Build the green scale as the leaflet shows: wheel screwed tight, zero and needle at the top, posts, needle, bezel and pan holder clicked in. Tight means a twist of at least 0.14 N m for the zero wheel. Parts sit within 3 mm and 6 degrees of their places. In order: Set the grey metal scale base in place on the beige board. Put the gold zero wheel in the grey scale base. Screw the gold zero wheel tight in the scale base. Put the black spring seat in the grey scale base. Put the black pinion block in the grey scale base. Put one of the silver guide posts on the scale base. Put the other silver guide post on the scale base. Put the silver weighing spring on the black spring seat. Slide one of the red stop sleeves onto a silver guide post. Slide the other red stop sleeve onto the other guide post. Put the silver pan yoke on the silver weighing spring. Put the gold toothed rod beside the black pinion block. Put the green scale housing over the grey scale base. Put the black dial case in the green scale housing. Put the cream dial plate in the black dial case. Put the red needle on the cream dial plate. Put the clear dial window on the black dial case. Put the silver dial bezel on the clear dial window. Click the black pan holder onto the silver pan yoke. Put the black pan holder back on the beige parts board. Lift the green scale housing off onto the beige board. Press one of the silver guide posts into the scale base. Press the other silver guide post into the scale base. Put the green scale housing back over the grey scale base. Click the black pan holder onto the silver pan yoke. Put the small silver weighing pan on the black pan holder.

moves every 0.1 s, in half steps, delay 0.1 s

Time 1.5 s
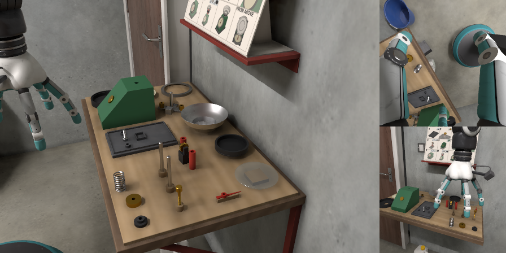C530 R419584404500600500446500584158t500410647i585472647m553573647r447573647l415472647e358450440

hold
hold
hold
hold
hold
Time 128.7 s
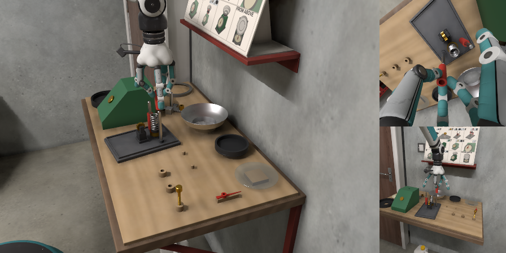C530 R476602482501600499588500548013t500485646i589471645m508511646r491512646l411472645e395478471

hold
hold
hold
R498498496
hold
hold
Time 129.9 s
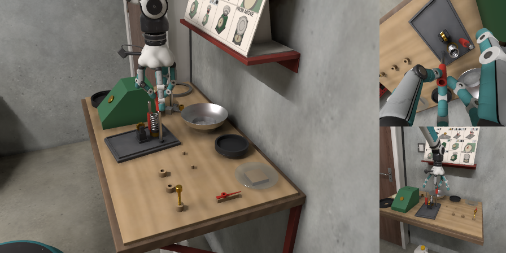C530 R477604482499600499588501548013t500485646i589471645m508511646r491512646l411471645e396480471

R497508499
R497508499
R499508498
R499504498
hold
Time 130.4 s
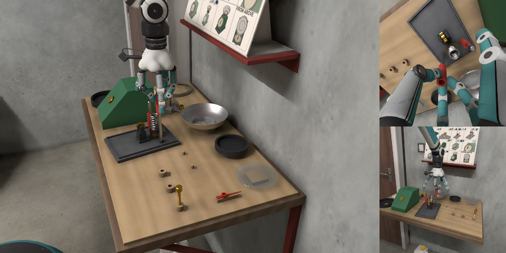C530 R477606482499600499588502548013t500485646i589471645m508511646r491512646l411471645e397481471

hold
R497518499
R498538501
R498552501501500502500
R497552499
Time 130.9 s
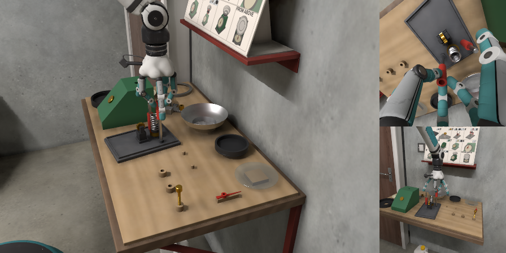C530 R477612483499600499588502548013t500485646i589471645m508511646r491512646l411471645e399484472

R496554497
R497552499
R497546499t500511494r503492496
R498536501
R497526499
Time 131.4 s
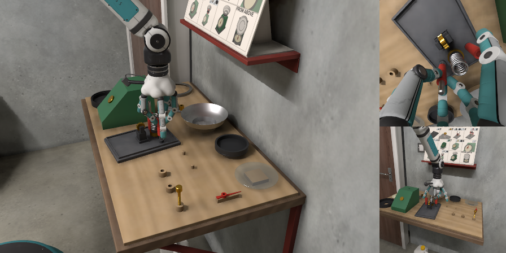C530 R476625482498600499588502548013t500485646i589471645m508511646r491512646l411471645e403493472

R497518499
R497508499
hold
hold
hold
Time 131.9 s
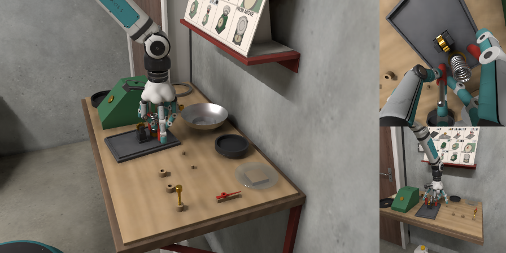C530 R476630482498600499588502548013t500485646i589471645m508511646r491512646l411471645e405496472

R497500499t500506497m498497498r502496498
Rt500499500m500499500r500499500
Rm500501500r500501500
R499502498498500501500m500501500r499501500
Rt500500499m501501500
Rt500499500i502500499m501501500r499501500l498499499
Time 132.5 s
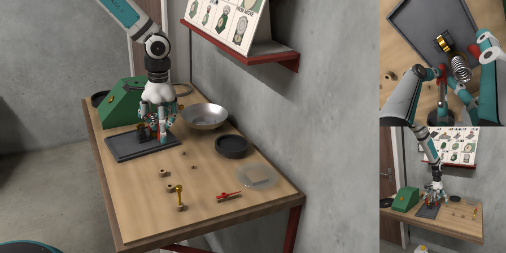C530 R476630482498600499588502548016t500483647i589471645m508512647r490513647l411471645e405497473

Rt500495500i504499498m504505500r497504500l496499498
R498492501t500490500i513496493m506508500r495507500l486495493
R498470501t500492500i515495491m506508500l484495491
R498446501i514495491l487496492
R500432500i510497492l492497493
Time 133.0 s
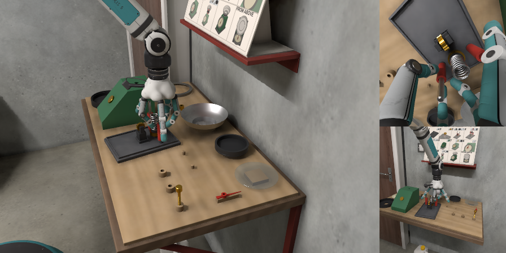C530 R476627483498600498588503548033t500474646i602467638m514519646r485520646l397467638e404495473

R499432503i507498494l493497494
R501450515500504500500
R501470533499506498500l494498494
R504482563498510496500i504499496l496499496
R507486586499514494500
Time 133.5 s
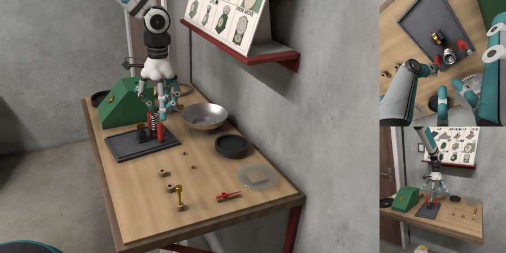C530 R477614488499600498589502545036t500474646i609465633m515521647r485521647l390464631e400487474

R508490598498518492500l496499496
R510492602498520492500i502499498l496499496
R512494601498524492500
R514498600499526489500
R509504600498526487500i504499496
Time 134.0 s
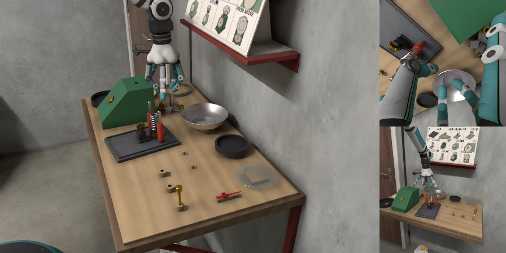C530 R481612515505600495596496527036t500474646i608465634m515521647r485521647l389464631e398490487

R502512599498526487500
R492522593501524488500
R484528586502520490500i502499498
R483528564503514492500
R488524539502508495500
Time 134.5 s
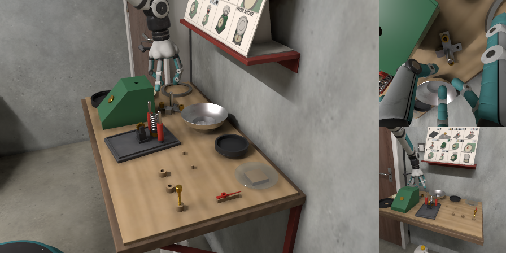C530 R480617541514599492599487506036t500474646i608465634m515521647r485521647l389464631e397500501

R495512516501504497500
R497502504
hold
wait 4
R500498496
hold
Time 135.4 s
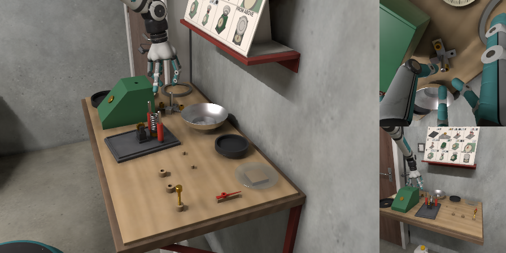C530 R479620544515599492599485503036t500474646i608465634m515521647r485521647l389464631e396503504

hold
hold
R501516497t500503500i505498495m498497500r502497500l498499498
R503536496502502499500t500505500m497496500r503496500
R504546494r503496500
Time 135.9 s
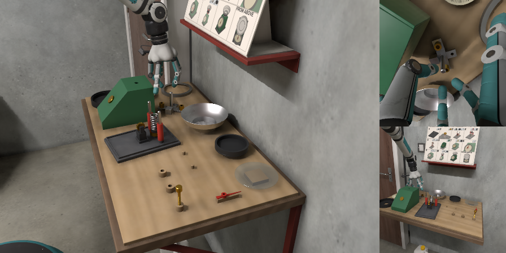C530 R480623544515599492599485503033t500475646i608465633m515520647r485520647l389464631e396504505

R506544495t500505500m497496500r503496500
R506542495t500505500m497496500r503496500
R506534495m497496500r503496500
R502518495t500505500m497496500r504496500
Rt500505500m497496500r504496500
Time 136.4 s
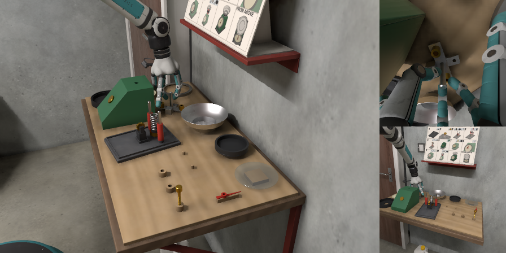C530 R481634543515599493599485502019t500483646i609464633m510514647r490514647l389464631e399514505

Rt500505500m497496500r504495500
R499498498t500505500m497495500r503495500
Rt500505500m496495499r503495499
Rt500502498m498497498
Rt500508495i502500498m495494495r506493495l501500500
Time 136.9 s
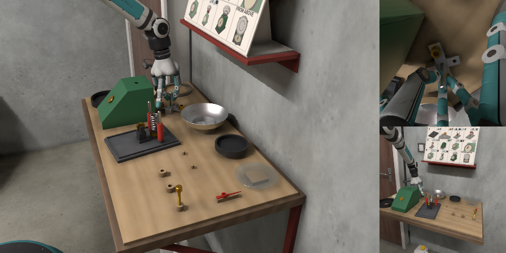C530 R481634543516599493599484502009t500488648i609464633m508510648r493510648l389464631e399514505

Rt500513491i499501501m492490492r509489491l503501503
R498494496500498500500t500515490i496502504m491489491r509488490l506502505
R500476491500492500500t500514491i495501504l506502505
R504452480500482500500i495501504m492490492l506502504
R509428464501466502500l505502504
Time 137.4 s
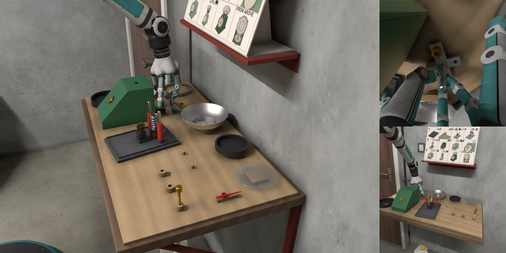C530 R482631542516599493599485506006t500489646i604466637m507509646r493509647l396466637e399513504

R511412450500452504500i497501502l504502503
R510408439500442504500l505502503
R508414436500438504500i499501501l502501501
R505424433500436504500l502500501
R500434433498434505500l504501502
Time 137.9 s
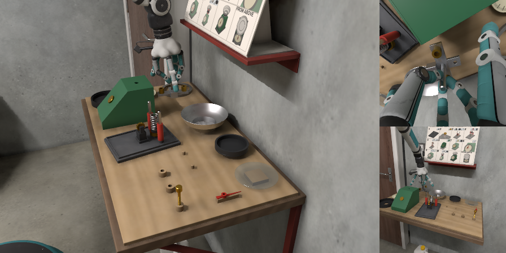C530 R484609528514599501584487553006t500489646i598468641m507509646r494509647l402469641e397493494

R493450432497434504500
R488462435499434503500
R482474436500434504500l503501502
R478484437498434505500
R476494438499434503500
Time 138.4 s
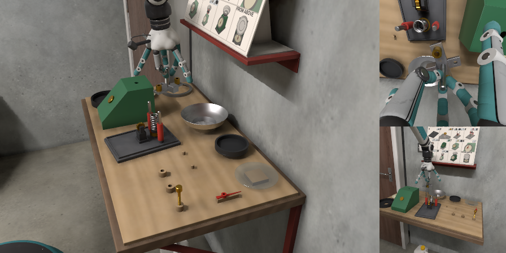C530 R481599510508599508538490592006t500489646i600468640m507509646r494509647l407470644e394481482

R475498441501434502500
R475502445501434502500
R475504450501434502500
R476506456504434503500
R480504463505434502500
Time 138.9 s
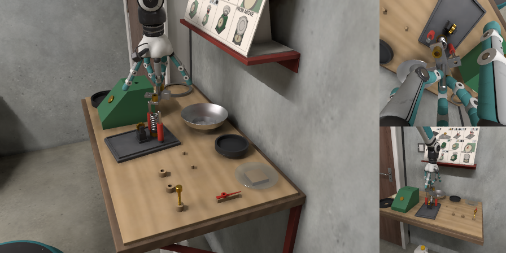C530 R475600496500599511477489597006t500489646i600468640m507509646r494509647l408470645e393477474

R486502471506436499500
R489502478505440497500
R491502487505452497500
R495504494505466497500
R497502499504482498500
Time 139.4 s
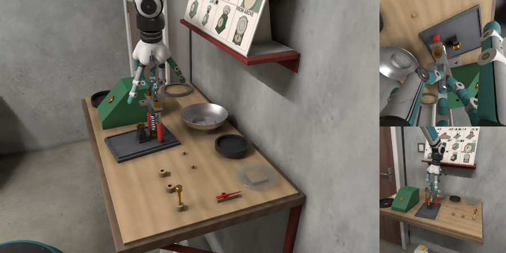C530 R472601490495599515434485573006t500489646i600468640m507509646r494509647l408470645e394477470

hold
hold
R497498499
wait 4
Rt500514491m493490493r509489492l499500499
R496498500
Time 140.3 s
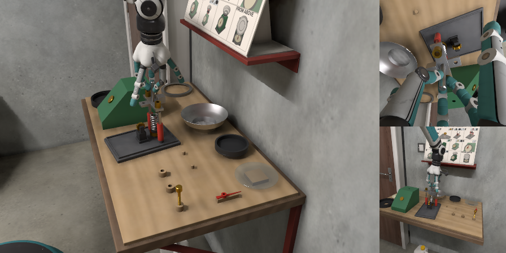C530 R472602490494599516428485568006t500489646i600468640m507509646r494509647l408470645e395478470

hold
R498496501l502500500
R498498501499498498500
R498502501496498496500l503501501
R496504502495498494500
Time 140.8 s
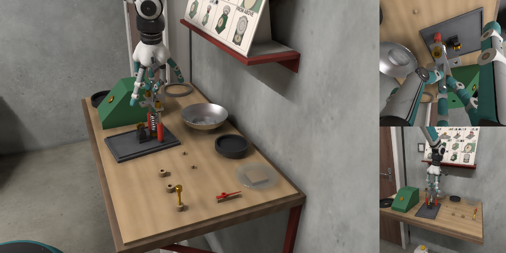C530 R471602491495599516428485567006t500489646i600468640m507509646r494509647l409470644e395478470

R496504502496498493500
R498506501
R497508499499500498500
R499508498
R497506499
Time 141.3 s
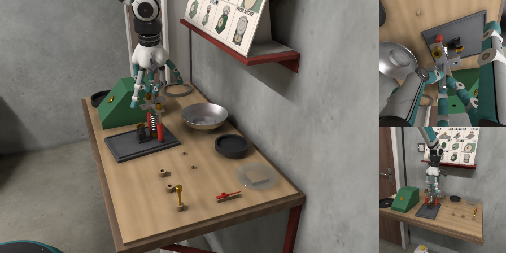C530 R471604491498599513426490567006t500489646i600468640m507509646r494509647l411471645e394477471

R497504499
hold
hold
hold
R499510498
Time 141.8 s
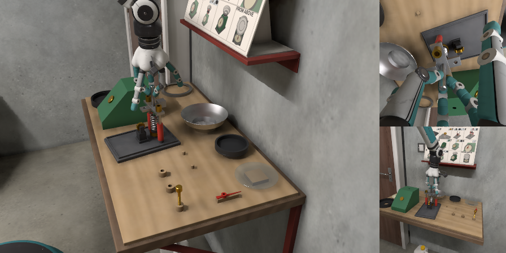C530 R471606491499599513426490567006t500489646i600468640m507509646r494509647l411471645e395478471

R499524498
R499526498
R499518498
R497508499499500498500m493491493
hold
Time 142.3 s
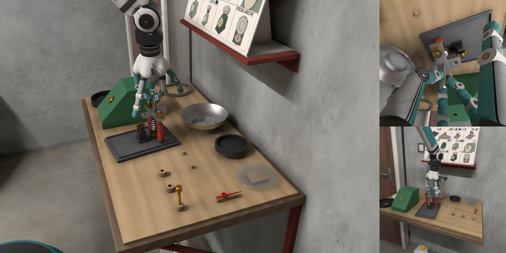C530 R472611491499599513426490567006t500489646i600468640m507509646r494509647l411471645e397481471

hold
hold
R499498498t500511494m494493496r506491494
R499500498t500504498m498498499r502497498
Rt500499500m501500500r500501500
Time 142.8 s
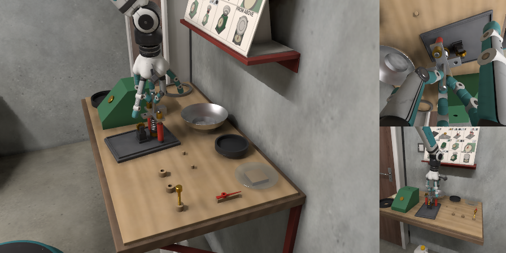C530 R472611491499599512426491567007t500489646i600468640m507510646r494509647l411471645e397481472

hold
Rt500499499m500501499r500500499
Rm500501499r500501499
Rt500497500m502503500r498502500
R497494499t500492500i504498497m504506500r495507500l492497496
R498472496t500489501i506498496m506508501r493509500l487496493
R500450491l487496492
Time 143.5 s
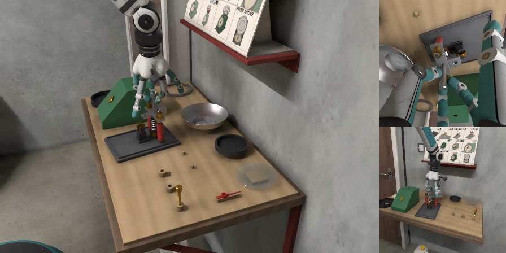C530 R472611491499599512426491567019t500482646i601467639m511514646r490514647l407470643e397481472

R503448479500502500500i504498496l487496491
R507460461498504501500i504499497m501502500l489496491
R519478435498506501500i510497491
R526496413496508502500l494498495
R528512404496510502500i507498494
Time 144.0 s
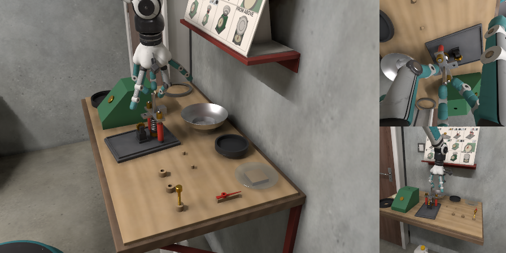C530 R475601479499599511429492570033t500475647i607465634m514520647r486520647l390464631e394476467

R528518404496514502500
R528522404492520502500i504498496
R527526406489524501500i502499498
R524530408491522500500
R521530407493518499500
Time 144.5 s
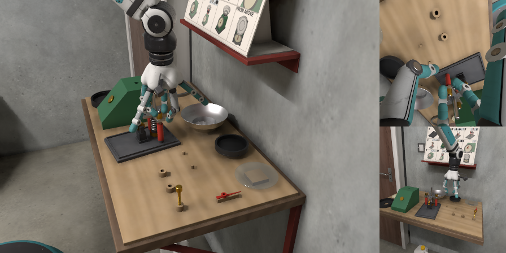C530 R483607453498600505442495581033t500475647i613463629m514520647r485520647l387463629e400485456

R520530405495514498500
R520530405495510498500
R520530405496508500500
R518530406497508499500
R517530409496506497500
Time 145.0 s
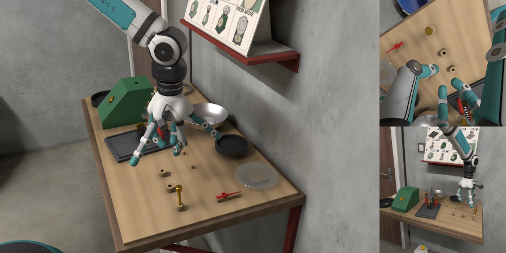C530 R489616427499600502451498587033t500475647i613463629m514520647r485520647l387463629e405498445

R517528416496504497500
R514524433497504499500
R506518454
R503510479499502498500
hold
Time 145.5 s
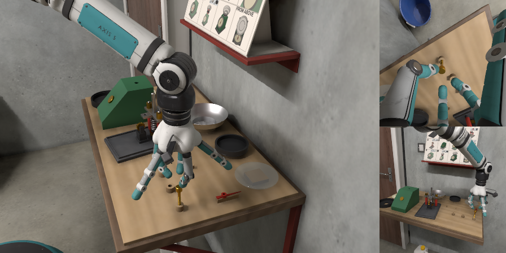C530 R493623409499600500455499589033t500475647i613463629m514520647r485520647l387463629e407513435

hold
hold
hold
hold
R496496502
hold
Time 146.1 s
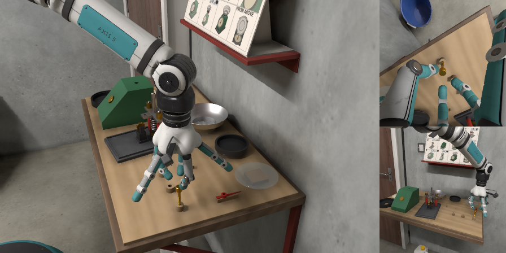C530 R493624409500600500455500589033t500475647i613463629m514520647r485520647l387463629e407514435

R498496501
hold
hold
R496512502t500502500m499499500r501498500
R496526502t500505500m497496500r503496500
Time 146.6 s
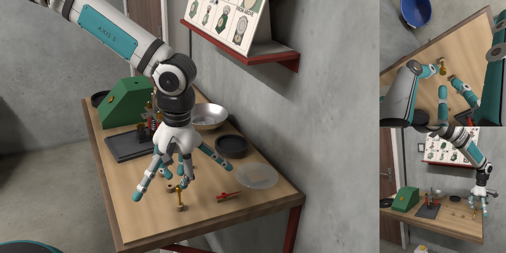C530 R493624409500600500455500589033t500475647i613463629m514520647r485520647l387463629e407514435

R496530502r503496500
R496524502499498498500t500505500m497496500r503496500
R498512501t500505500m497496500r503496500
Rt500505500m497496500r503496500
Rt500505500m497495500r503495500
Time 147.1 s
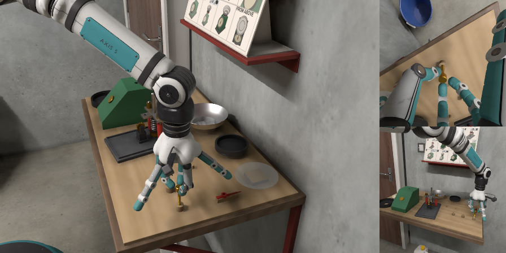C530 R493630409500600500454500589019t500483647i613463629m511515647r489515647l387463629e407518435

Rt500505500m497495500r503495500
Rt500505500m496495500r503495500
Rt500505497m497496497r503496497l501500501
Rt500515490i497501502m491488491r509489491l504501504
Rt500524482i494502505m486482484r514482484l506502505
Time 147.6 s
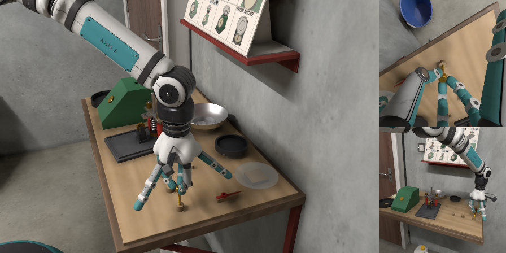C530 R493630409500600500454500589012t500486647i613463629m508511648r491511648l387463629e407518435

R497494499t500526480i494502505m485480483r515481483l507502506
R496480500t500525481i494502505r514481484l506502505
R495464503t500524482i494502505l506502505
R494462514i494502505l506502505
R489468532500498500500i494502504l506502504
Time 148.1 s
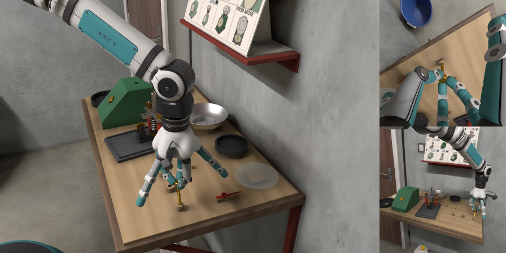C530 R493625409500600500454500589009t500488646i604466637m508511647r492511646l396466637e407515435

R480470559501494502500i494502504l503501502
R474466582500492500500
R470466593500490500500i495502503
R468466594501490502500
R468468594501488502500
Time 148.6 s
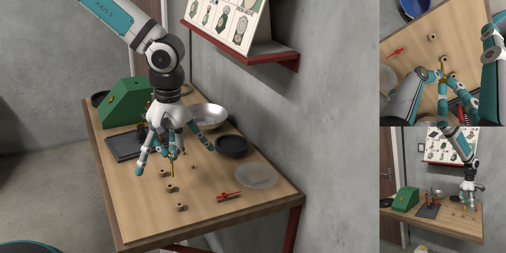C530 R487618428500600500448500586009t500488646i596469642m508511647r492511646l403468642e405499444

R468468594500486500500t500524483i497501502
R466466593500484500500
R465466591501480502500
R463466592501476502500
R460468591502474499500
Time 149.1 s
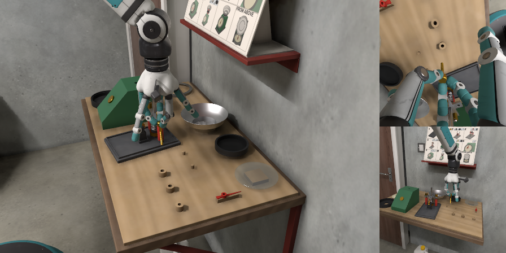C530 R479609454500600500436500576009t500488646i593470644m508511647r492511646l403468642e400484456

R460472591502478499500i501500499m486480483
R458476592500482500500
R459480589500484500500
R461484584501488502500i498500501r515482484
R468492567501492502500
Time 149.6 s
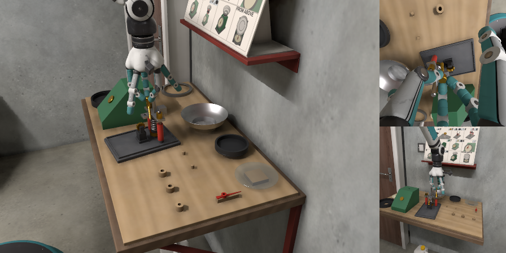C530 R468603479501600499422501563009t500488646i593470644m508510647r492511646l403468642e392474468

R478498546500494500500
R488500521
R496500504
R499498498503500501500
R499498498
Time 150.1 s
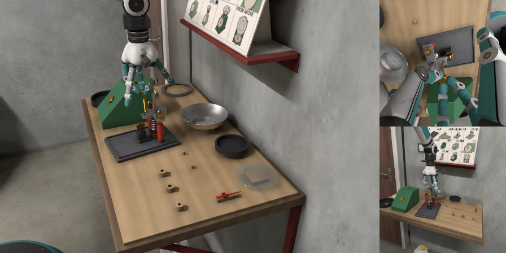C530 R465603488500600499420501560009t500488646i591470645m508510647r492511646l403468642e390472473

hold
Rt500523483m484481482r514481484
hold
hold
R498500496
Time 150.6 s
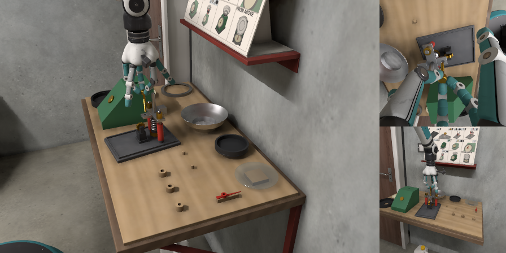C530 R465603488500600500420500560009t500488646i591470645m508511646r492510646l403468642e390472473

hold
hold
hold
R499498498500506500500
R499498498503512501500
R498498496503514501500
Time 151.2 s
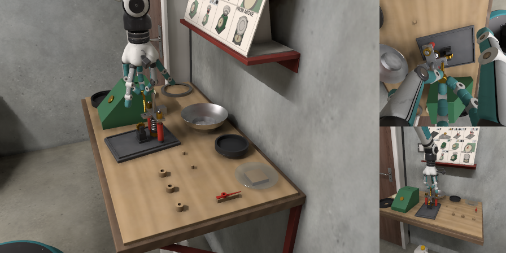C530 R465603487500600500421500562009t500488646i591470645m507511646r492510646l403468642e390472473

R498498496503512501500
R499498498503508501500
hold
hold
R497500499
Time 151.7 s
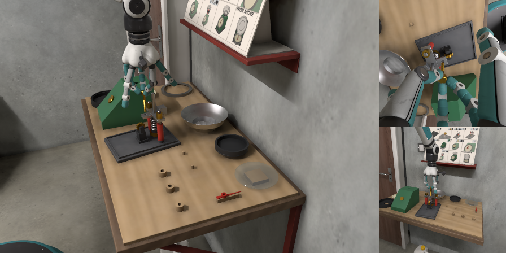C530 R465603487499600503427498569009t500488646i591470645m507511646r492510646l403468642e390473472

R497502499500502500500m486480484r515482484
R497504499500504500500
R497506499500506500500
R497508499500508500500
R497508499499508498500
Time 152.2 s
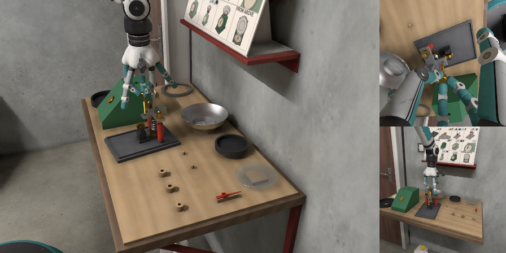C530 R465605487499600502430497571009t500488646i591470645m508510646r492511646l403468642e391473472

R499506498501508497500t500523484m485481483
R497506499502506499500
R497506499500506500500
R500504500500504500500
hold
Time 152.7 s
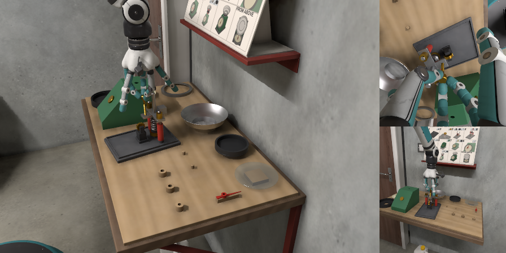C530 R465607487500600503434498575009t500488646i591470645m508510646r492511646l403468642e392474472

R497498499
hold
R497502499
R497520499500506500500
R497538499500512500500
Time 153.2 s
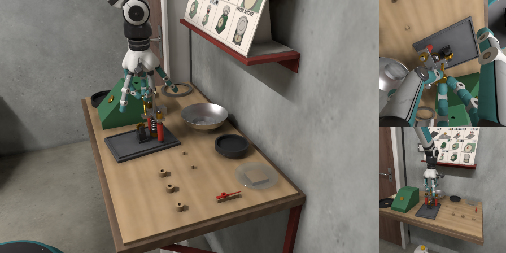C530 R465608487500600503435498576009t500488646i591470645m508510646r492511646l403468642e392475472

R499546498500514500500
R499542498500512500500
R496532497500508500500
R496522497
R497510499
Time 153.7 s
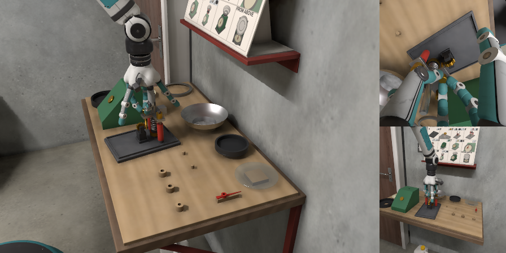C530 R465619487499600503443497582009t500488646i591470645m508510646r492511646l403468642e397481473

hold
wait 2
Rt500512493m492490493r508490493l499500499
R497500499t500501500m500499500r500499500l499500500
Rt500499500m500501500r500501500
Rm500501500r500501500
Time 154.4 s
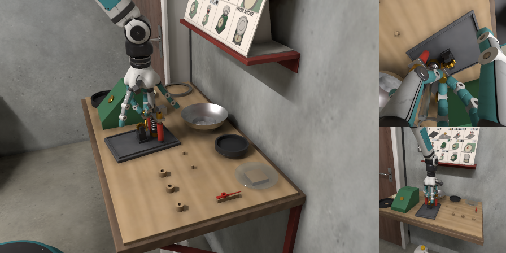C530 R465620487500600503443497582011t500487646i591470645m508511647r492511647l404469643e397482473

R499500498t500500499m500501500
Rt500500499i501500499m501501499r499501499
Rt500496499i503499499m503504499r497505499l499499499
R497496499t500492500i512496493m505507500r495507500l492497494
R499478498i515495490m505508500r495507500l490497492
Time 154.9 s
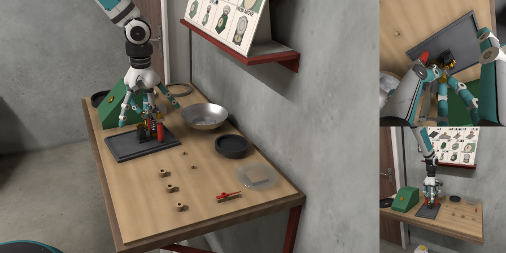C530 R465620487499600503443497582015t500484646i592470644m510513646r491513646l402468641e397482473

R499458498t500496501i514496490m503505501r498503501l490497492
R497454499i511496491m500501500l491498493
R497462499i507498494l494498495
R499478498t500501500i504499496
R499492498i503499497l498499498
